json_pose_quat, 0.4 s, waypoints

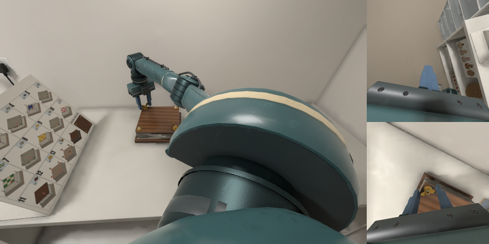R 516 -582 83, 0 -1 -100, -41 -91 1, 40. L 428 251 203, 37 -1 -93, -1 -100 0, 0. Base. Head -64 40. Camera 66 -77 522, 33 -69 -64, -90 -43 0
{"right": {"position": [0.516, -0.582, 0.083], "rotation": [0.004, 0.978, -0.208, 0.000], "gripper": 0.040}, "left": {"position": [0.428, 0.251, 0.203], "rotation": [0.003, 0.982, -0.002, 0.191], "gripper": 0.000}, "base": [0.000, 0.000, 0.000], "head": [-1.122, 0.699]}

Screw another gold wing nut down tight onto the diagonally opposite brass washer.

{"right": {"position": [0.515, -0.582, 0.083], "rotation": [0.004, 0.976, 0.216, 0.002]}}
